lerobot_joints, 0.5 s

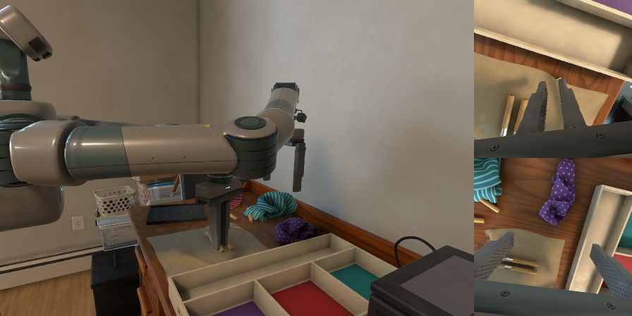R joints 91 34 -71 78 -93 109 -136, 700 -260 202, 0 0 -100, 0 -100 0, 128. L joints 87 -23 -85 71 85 -95 25, 469 -297 79, 0 0 -100, -93 -37 0, 20. Torso joints 580. Base. Camera 158 -876 423, 52 84 -18, 85 -53 2
{"right_j1.pos": 91.2, "right_j2.pos": 34.0, "right_j3.pos": -70.9, "right_j4.pos": 77.9, "right_j5.pos": -93.5, "right_j6.pos": 109.5, "right_j7.pos": -136.5, "right_grip.pos": 100, "left_j1.pos": 86.6, "left_j2.pos": -23.0, "left_j3.pos": -85.2, "left_j4.pos": 70.6, "left_j5.pos": 84.8, "left_j6.pos": -94.6, "left_j7.pos": 25.3, "left_grip.pos": 15, "t1.pos": 579.8, "forward.pos": 0.0, "left.pos": 0.0, "turn_left.pos": 0.0}

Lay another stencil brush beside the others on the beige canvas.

{"right_j1.pos": 91.1, "right_j2.pos": 34.0, "right_j3.pos": -70.9, "right_j4.pos": 78.0, "right_j5.pos": -93.5, "right_j6.pos": 109.4, "right_j7.pos": -136.5, "right_grip.pos": 100, "left_j1.pos": 86.0, "left_j2.pos": -22.0, "left_j3.pos": -85.9, "left_j4.pos": 73.2, "left_j5.pos": 84.0, "left_j6.pos": -91.5, "left_j7.pos": 16.7, "left_grip.pos": 22, "t1.pos": 580.6, "forward.pos": 0.0, "left.pos": 0.0, "turn_left.pos": 0.0}
